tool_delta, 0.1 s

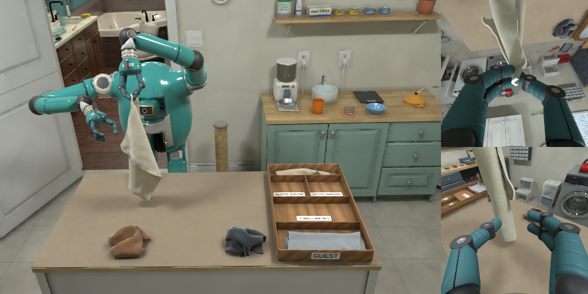R -501 768 1527, 60 31 -74, -77 0 -63, 41, tips 0 -29 146, 12 28 147, -12 28 147. L -357 571 1446, 5 84 -54, 98 -14 -13, 0, tips 0 8 144, 12 -7 144, -12 -7 145. Base. Camera 1878, -2 48 87, 100 3 0

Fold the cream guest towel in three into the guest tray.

R500500500500500500499t500500500i500500500m500500500 L500500500t500482490i500513494m500513493 B500500500
